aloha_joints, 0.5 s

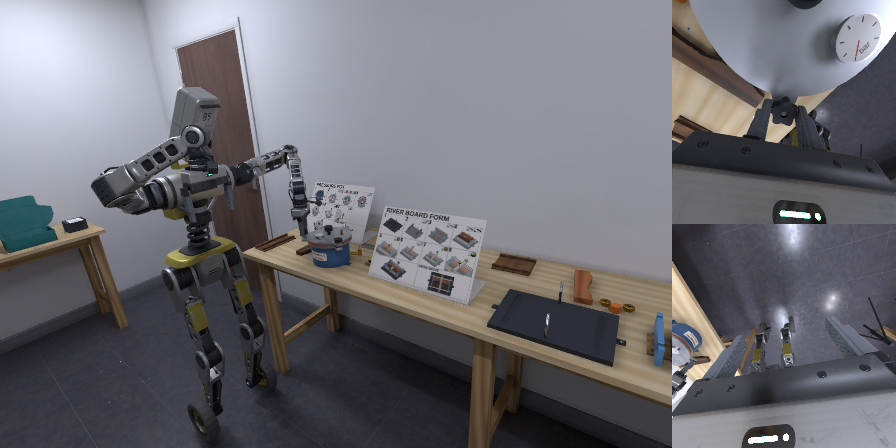R joints 110 32 -80 71 -79 115 -137, 499 -199 437, 0 0 -100, 0 -100 0, 110. L joints 17 100 -40 134 -100 67 -114, 266 359 144, 0 0 -100, 42 -91 0, 33. Torso joints 475. Base. Camera 1390 -690 699, -62 71 -33, 77 64 -9
[0.292, 1.741, -0.701, 2.338, -1.739, 1.165, -1.987, 0.30, 1.923, 0.558, -1.400, 1.245, -1.385, 2.000, -2.388, 1.00, 0.475, 0.000, 0.000, 0.000]

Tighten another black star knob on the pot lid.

[0.291, 1.740, -0.700, 2.338, -1.738, 1.166, -2.012, 0.47, 1.923, 0.558, -1.400, 1.245, -1.385, 2.000, -2.388, 1.00, 0.475, 0.000, 0.000, 0.000]
